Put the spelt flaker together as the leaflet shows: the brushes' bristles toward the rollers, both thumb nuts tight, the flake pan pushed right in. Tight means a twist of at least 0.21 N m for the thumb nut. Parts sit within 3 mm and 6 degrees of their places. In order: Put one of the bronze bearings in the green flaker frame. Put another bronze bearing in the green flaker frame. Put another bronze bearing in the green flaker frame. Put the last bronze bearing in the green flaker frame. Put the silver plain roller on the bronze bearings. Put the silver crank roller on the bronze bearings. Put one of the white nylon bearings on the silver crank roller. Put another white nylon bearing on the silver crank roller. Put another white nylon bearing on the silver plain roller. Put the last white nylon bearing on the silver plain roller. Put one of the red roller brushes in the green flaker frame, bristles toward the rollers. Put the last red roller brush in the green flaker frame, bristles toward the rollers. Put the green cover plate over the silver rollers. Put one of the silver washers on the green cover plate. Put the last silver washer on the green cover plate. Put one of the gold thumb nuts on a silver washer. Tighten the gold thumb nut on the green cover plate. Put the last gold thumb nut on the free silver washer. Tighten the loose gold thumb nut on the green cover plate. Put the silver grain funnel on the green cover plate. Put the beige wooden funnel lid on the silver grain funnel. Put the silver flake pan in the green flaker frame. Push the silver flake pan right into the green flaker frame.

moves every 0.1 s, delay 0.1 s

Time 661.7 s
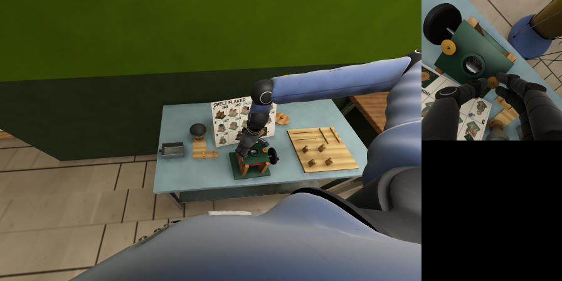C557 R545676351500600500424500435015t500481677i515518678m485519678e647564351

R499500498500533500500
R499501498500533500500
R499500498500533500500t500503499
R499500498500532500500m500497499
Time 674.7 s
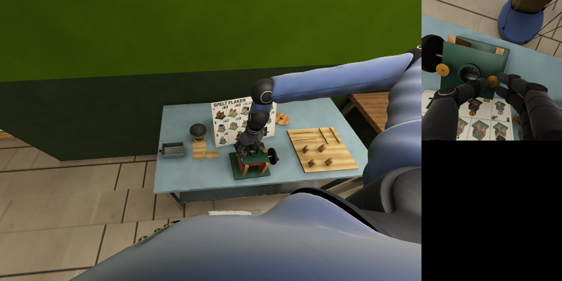C557 R545675351500600499407500462017t500479677i515519678m485519678e647561352

R498499500500452500500e504499498
R498499499500452500500e503498499
R498498499500453500500e504498498
R498498499500453500500e503499498
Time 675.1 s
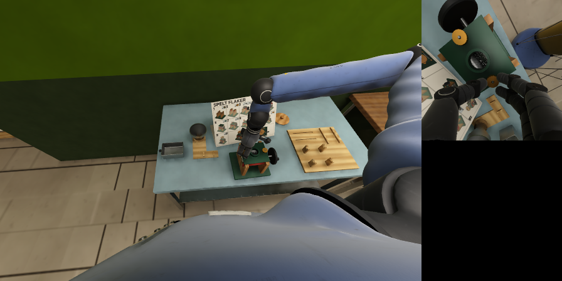C557 R545675351500600499455499411017t500479677i515519678m485519678e647559353

R498498499500453500500e503498498
R498499499500453500500e503499498
R498499499500453500500e503499498
R498499498500453500500e504499498
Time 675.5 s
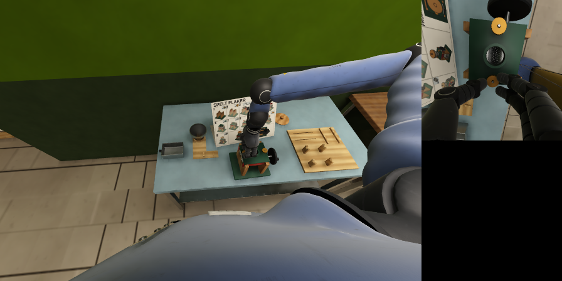C557 R544675352500600499524499403017t500479677i515519678m485519678e646560353

R498499498500452501500e503499497
R498499498500453501500e503499497
R498499497500453500500e504499498
R498498498500453500500e502499498
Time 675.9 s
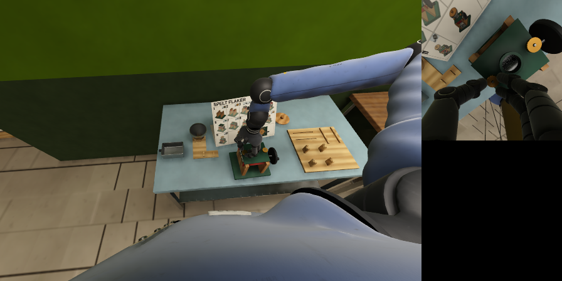C557 R544674351500600499582499442017t500479677i515519678m485519678e646558354

R498498498500452500500t500502500i500499500m500499500e503499498
R499499497500453500500e504500497
R499499497500452500500t500501500i500500501m500500501e505499497
R499498498500452501500t500502500i500499500m500499500e505498496
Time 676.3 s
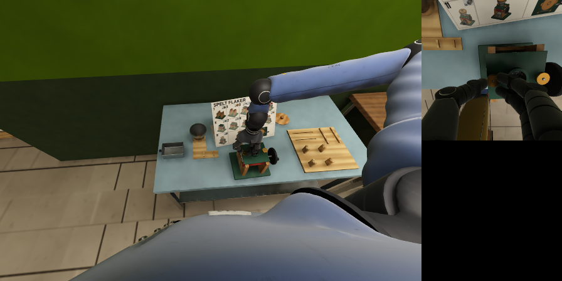C557 R544675351501600499599500510015t500481677i515518678m485518678e645559355

R500499498500453501500t500505498i500496499m500496499e505498495
R500498498500454500500t500501500i500498500m500498500e505500496
R500498498500457500500t500499500e504498497
R499500498500463500500e503498498
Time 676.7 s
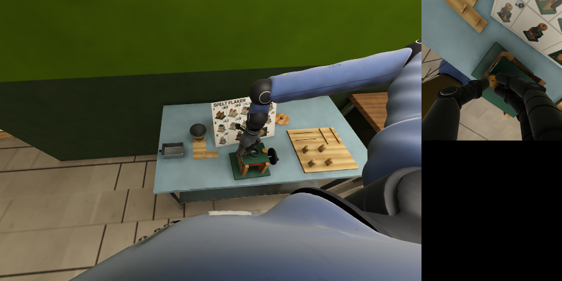C557 R544675350500600499569500572010t500484676i515516678m485516678e645558354

R499499498500472500500e501491500
R499500498500482500500e500487501
R500500499500492500500e502491499
hold
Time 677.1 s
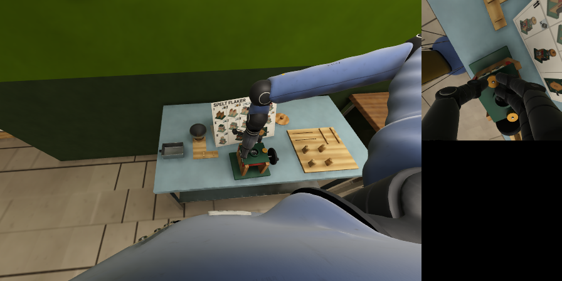C557 R544676350500600499539500592013t500482676i515517678m485517678e644555356

R500499498500500500500
hold
hold
R498499499
R498500499500503500500
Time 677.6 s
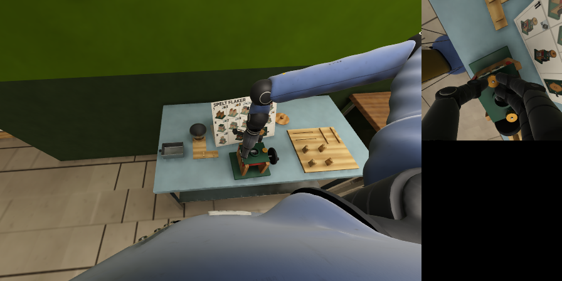C557 R544675350500600499538501592013t500482676i515517678m485517678e644553356

R498501499500510500500
R499500499500518500500
R499500499500526500500
R498500498500531500500
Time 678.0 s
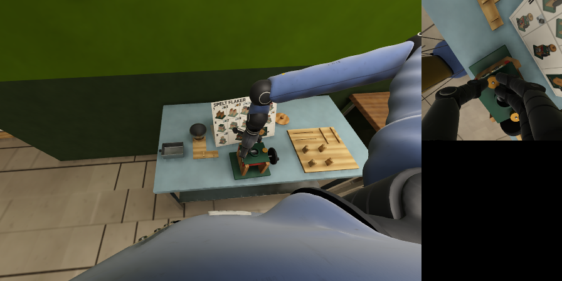C557 R544676350500600499551501586013t500482676i515517678m485517678e644554356

R498500498500533499500
R498500499500533499500
R498500499501533500500m500499499
R499500499501533500500
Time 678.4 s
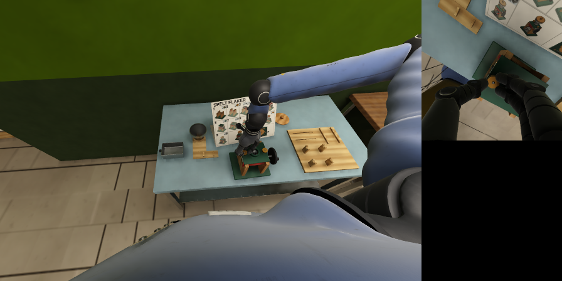C557 R543676350500600499585500553013t500482676i515517678m485518679e644556356

R499500499500533500500m500498499
R499500499500532500500i500501500
R499500499500533500500
R499500499500533500500m500497499
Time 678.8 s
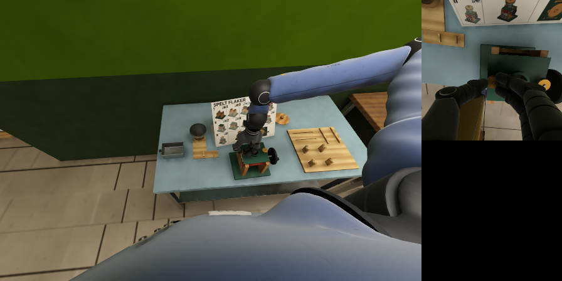C557 R543676351500600500600500506013t500482676i515516678m485518678e644557355

R499500499500533500500
R499500499500533500500
R499500499500533500500t500500501
R499500499500533499500
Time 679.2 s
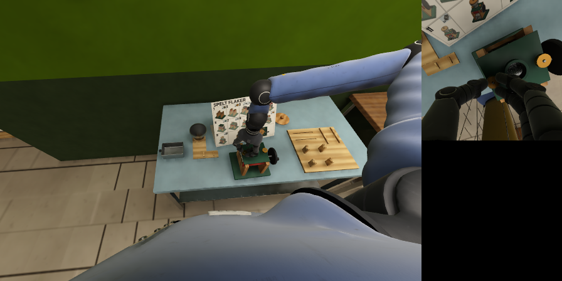C557 R544676351500600499591500458013t500481676i515516678m485517678e645559354

R499500499500532499500
R499500499500533500500t500501500m500498500
R499501499500533500500i500501501
R499500498500532500500
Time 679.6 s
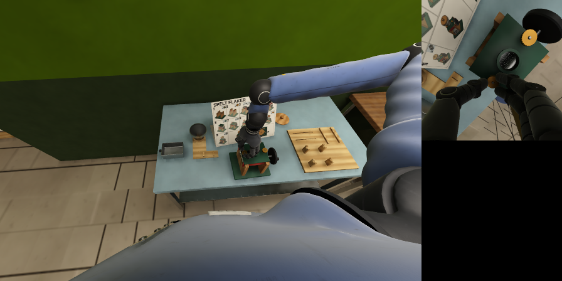C557 R544676351500600499559499420013t500481677i515517678m485517678e646560354

R499500498500532500500m500498500
R499500499500533500500
R500500499500533499500
R500501499500533499500t500502499
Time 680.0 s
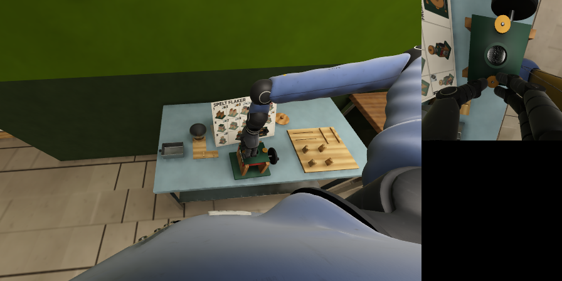C557 R544676351500600499515499401013t500481677i515517678m485516678e646562353

R500501499501533500500m500499500
R500500498501533500500m500500501
R500500498500533500500m500501500
R500500498500533500500
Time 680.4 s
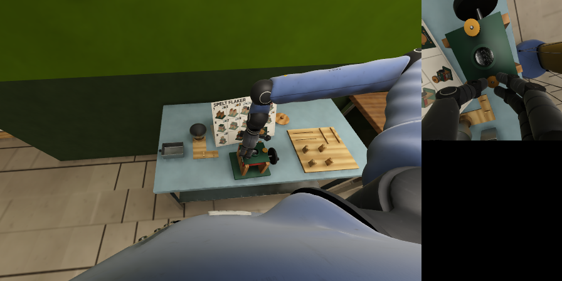C557 R544676351500600500466500406013t500481677i515518678m485516678e647563352

R500500498500532499500
R500500498500533499500
R499500498500533500500
R499500497500532500500t500503499i500499499
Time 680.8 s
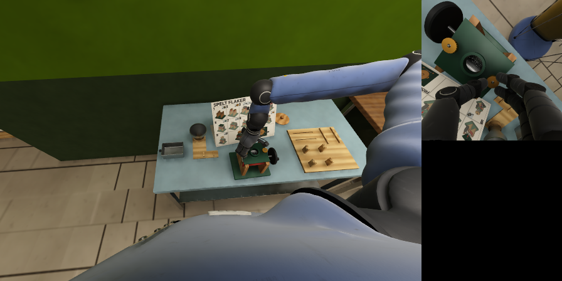C557 R545676351500600500425500434014t500481677i515518679m485517678e647565352

R500500497500532500500
R499500497500533500500
R499500497500533500500
R499501497500533500500
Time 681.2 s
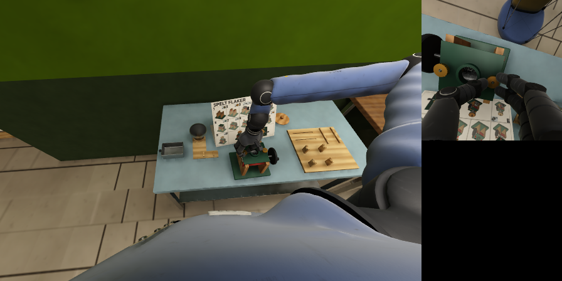C557 R545676351500600500403500477013t500481677i515518678m485517678e648566351

R498500497500533500500
R498500497500532500500
R498500498500532500500
R498500498500533500500i500499500
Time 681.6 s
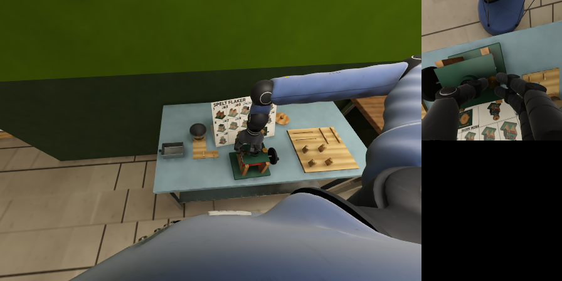C557 R545676351500600500403500526013t500481676i515518678m485517678e648567350

R498500497500533500500
R498500497500532500500i500498500
R498501498500532500500
R498500498500533500500
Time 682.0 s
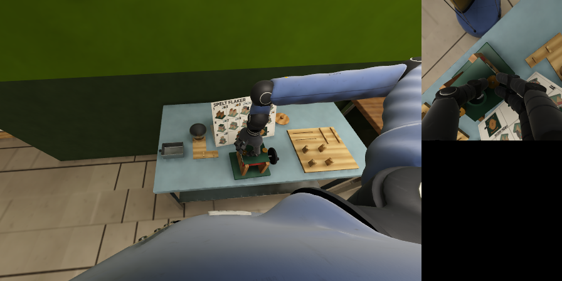C557 R545676350500600500427500569013t500482676i515518678m485517678e648569350

R498500498500532500500
R498500498500526500500
R498500498500519500500
R498500499500510500500
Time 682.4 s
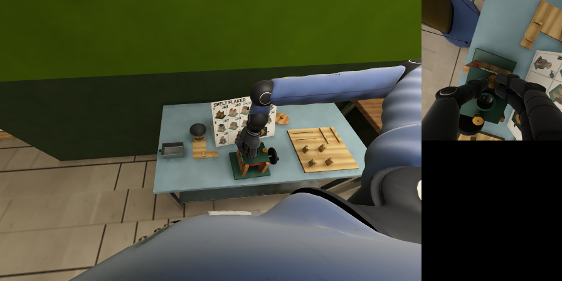C557 R544676350500600500465500594013t500482676i515517678m485518678e648570350

Rt500502500
R499500499500500500500
hold
Rt500499500i500501500m500501500
R498499498i500502500e502494499
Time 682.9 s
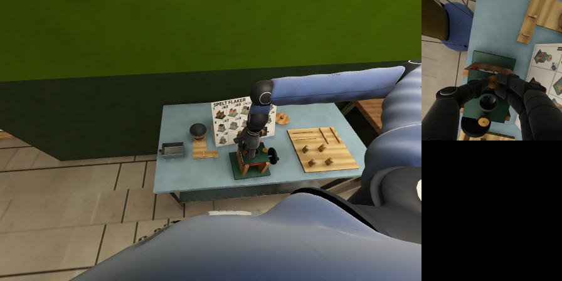C557 R544676350500600500474500597013t500482677i515517678m485518678e648570350

R498497498500498500500t500498500e502488501
R499495499500491500500i500502500m500501500e502484502
R499494499500483500500e501480503
R500495499500474500500t500499500e501481502
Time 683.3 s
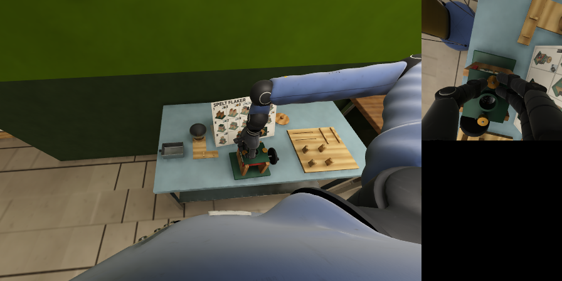C557 R544675350500600499469501595016t500480677i515519678m485519678e647566351

R500497499500468500500e503489499
R500499499500462500500e504496497
R500499500500456500500e505498496
R499499500500453500500e504499497
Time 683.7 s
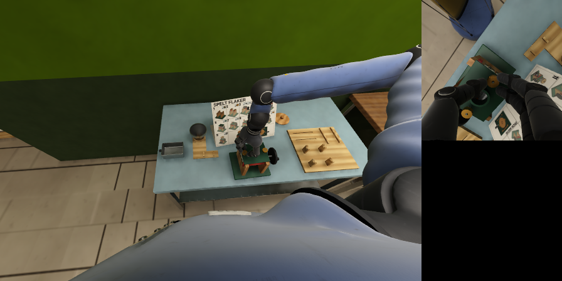C557 R545675350500600500430500571018t500479677i515520678m485520678e647561353

R499498500500452500500e504499497
R499498500500453500500e504499497
R499498500500453500500e504498497
R499499499500453500500e505498497
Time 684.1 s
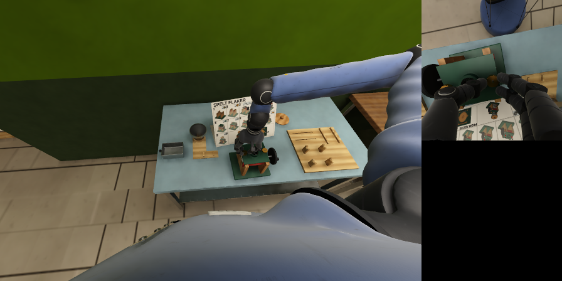C557 R545675351500600500400500508018t500479677i515520678m485520678e647560353

R498499500500452500500e503498498
R498499500500452500500e503499498
R498499499500453500500e503499498
R499499499500453500500e503499498
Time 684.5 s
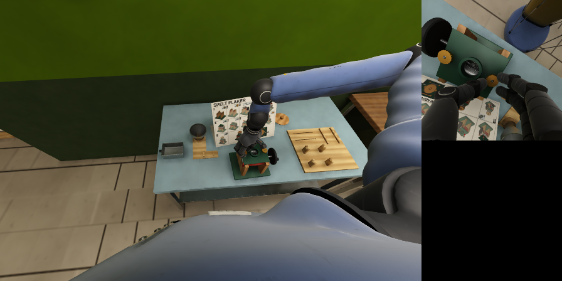C557 R544675351500600499420500440018t500479677i515520678m485520678e646560353

R499498499500453500500e502499498
R498499499500453500500e503499498
R497498499500452500500e502498499
R498499499500452500500e502499498
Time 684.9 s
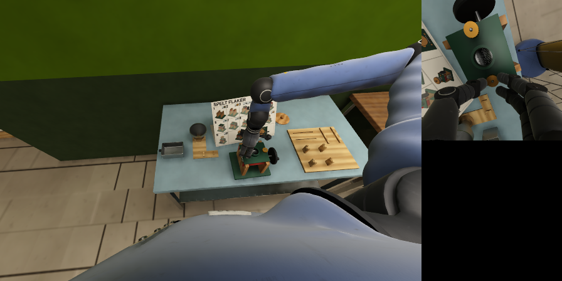C557 R544674351500600499478499403018t500479677i515520678m485520678e646558354

R498499498500453500500e503499498
R498499498500452500500e503499498
R498499498500453500500e504500498
R498498498500453501500e504499496
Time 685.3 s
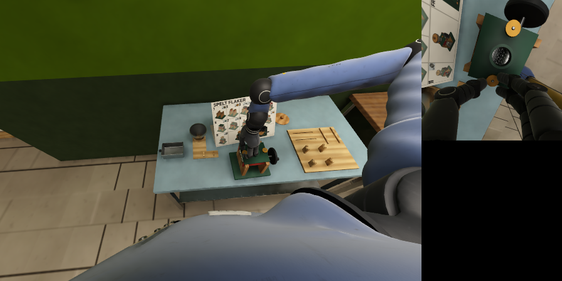C557 R544675351500600499547499412018t500479677i515520678m485520678e645558355

R499499497500452501500e504499496
R499498498500453500500e503498498
R499499498500453500500t500502500i500497500m500497500e503500497
R498498498500452500500t500503499i500498499m500497499e503498498
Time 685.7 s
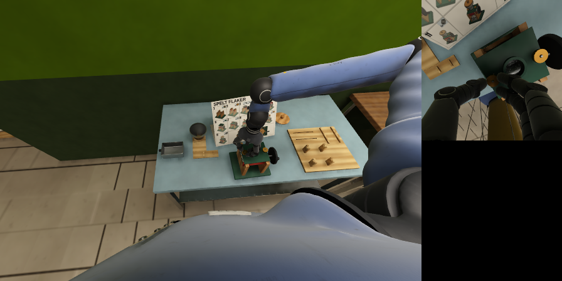C557 R544674351500600499593499464018t500479677i515520678m485520678e645556355

R499499497500452500500t500502500i500498500m500498500e504499497
R499498498500453500500t500503499i500498499m500498499e505499497
R500498498500453501500t500501500i500499500m500499500e505498495
R500499497500454500500e505499496
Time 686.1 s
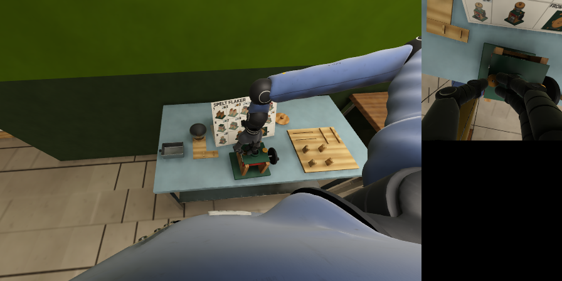C557 R543674351500600500594500535013t500482676i515517678m485517678e644556355

R500498498500458500500t500499500e504499496
R499499498500464500500e503496498
R500502498500473500500e501491500
R499500499500482500500m500501500e501488501
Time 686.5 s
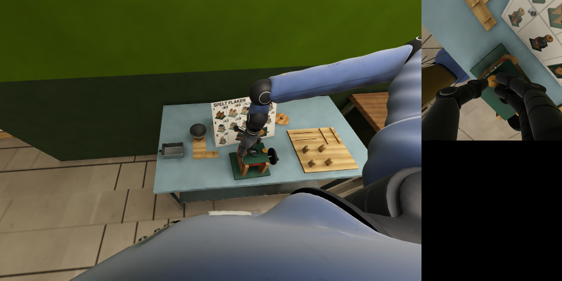C557 R544675350500600500556500583012t500482676i515517678m485516678e644556355

Rm500502501e502493499
hold
Rm500503501
Rm500503501
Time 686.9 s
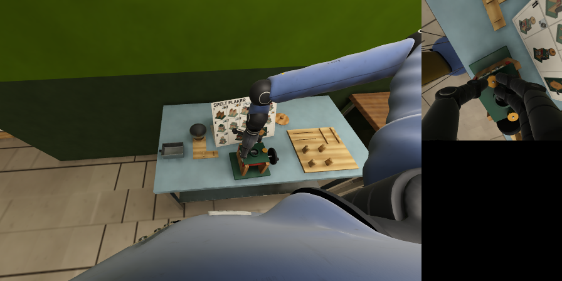C557 R544676350500600500541500591012t500481676i515517678m485516677e643553357

hold
Rm500503502
R500500499500504500500
R499500499500511500500
R499500498500519500500m500504502
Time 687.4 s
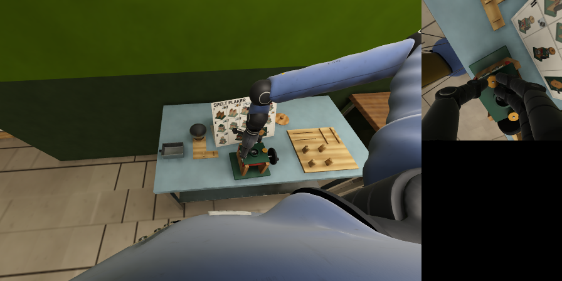C557 R544675350500600500545500589012t500481676i515517678m485515677e643553357

R499500498500527500500m500504502
R500500498500532500500m500504502
R500500499500534500500
R500500499500534500500
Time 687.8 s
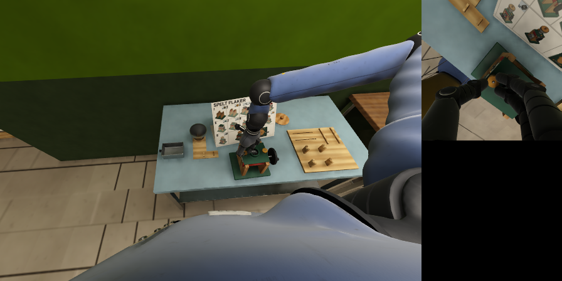C557 R544675350500600500576500564013t500481676i515517678m485517678e644554356

R499500499500534500500m500501500
R498499499500533500500m500498499
R498499499500533500500
R499500500500533499500m500498499
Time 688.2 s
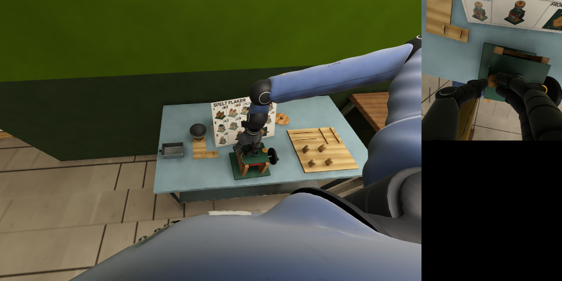C557 R543676350500600499598500520014t500481676i515517678m485519679e644556355

R499500500500533499500
R499500499500533500500
R500500499501532500500
R500501499501532499500
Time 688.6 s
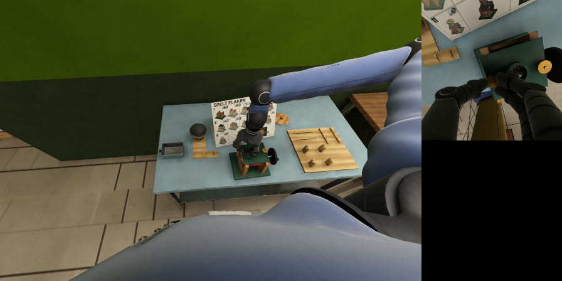C557 R544676351500600499595500470013t500481676i515517678m485517678e645557355

R499501499500533499500
R499500500500533500500i500501501
R499499500500532500500
R499500499500533500500t500501501
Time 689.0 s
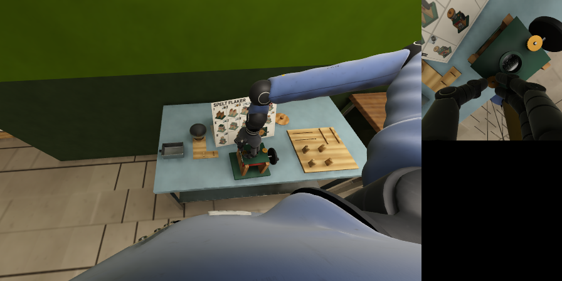C557 R544677351500600499570499429013t500481676i515516678m485518678e645559354

R499500498500533500500
R499500498500533500500m500499500
R499500498500532500500
R499500498500532499500
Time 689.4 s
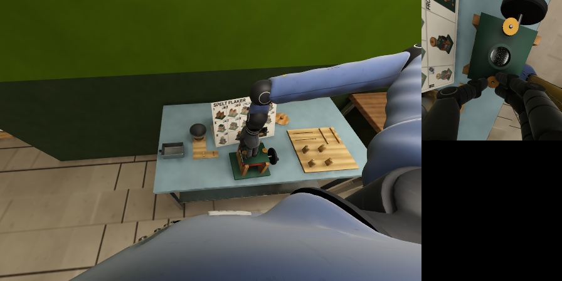C557 R544677351500600499528499404013t500481677i515516678m485517678e646561354

R500500498500533499500
R500500499500533500500t500501499
R500501498500533500500i500501500
R500500498500533500500
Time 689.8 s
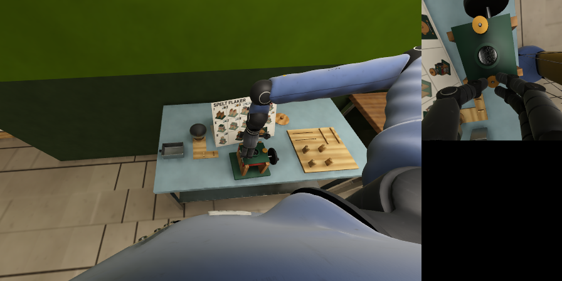C557 R544677351500600499479499402013t500481677i515517678m485517678e647562353

R500500498500533499500
R500500498500533499500
R500500498500533500500
R500500497500532500500t500502499
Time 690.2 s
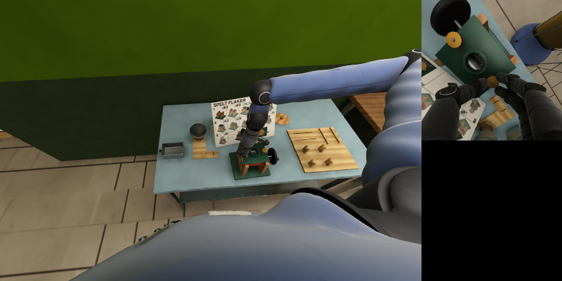C557 R544677351500600499435499424014t500481677i515518678m485517678e647563352

R500500497500532500500
R500500497500532499500
R499500497500533499500
R499500497500533500500i500499500
